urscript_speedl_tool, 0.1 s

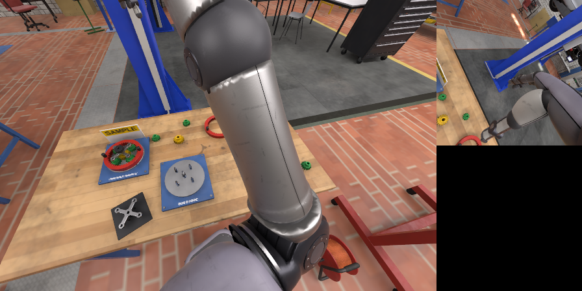R -196 87 447, 0 100 0, -57 0 82, 81, tips 13 -11 103, 20 89 104, 5 89 105, -8 34 55. Base. Head -35 54. Camera 591, 0 81 59, 100 0 0

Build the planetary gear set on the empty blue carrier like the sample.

speedl(in_tool([-0.118, 0.125, 0.317, 0.36, -0.03, -0.28]), a=5)
rq_move(0)
set_thumb([0.000, 0.000, 0.000])
set_index([0.000, 0.000, 0.000])
set_middle([0.000, 0.000, 0.000])
set_ring([0.000, 0.000, 0.000])
set_base([0.000, 0.000, 0.00])
set_head([0.00, 0.00])
